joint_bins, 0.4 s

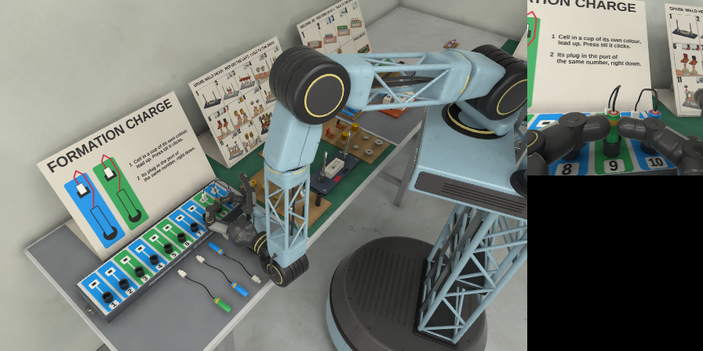R joints -44 73 9 106 -107 98 -94, 642 311 73, 90 -44 0, -44 -90 0, 5, tips 0 -17 158, 30 94 176, 0 12 161, -30 95 176. Torso joints 580. Base. Camera 245 956 915, 27 -66 -70, -92 -38 1

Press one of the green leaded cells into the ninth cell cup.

128 126 128 130 128 128 128 0 128 125 130 128 128 128 128 132 131 128 128 128 128 128 128 128
